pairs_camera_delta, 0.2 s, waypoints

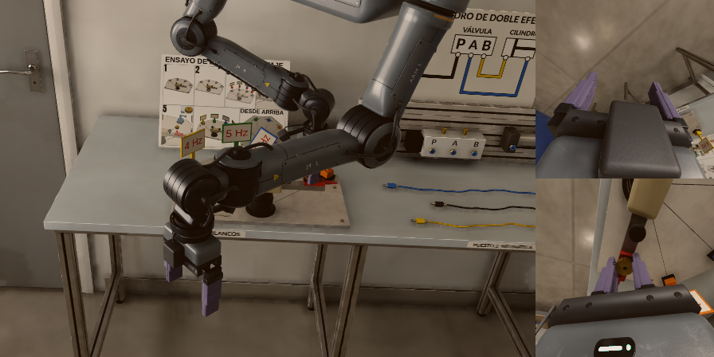R 112 -7 1542, -8 85 53, -48 -50 72, 28. L -129 189 977, -7 85 53, -67 -43 61, 94. Base. Camera 925, 7 -85 -53

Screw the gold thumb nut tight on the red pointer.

R: position x=+1 y=+0 z=-1 rotation rx=-2.5 ry=+28.2 rz=+17.4 grip=-27 | L: position x=+0 y=+0 z=+0 | base forward=+0 left=+0 turn_left=+0.0
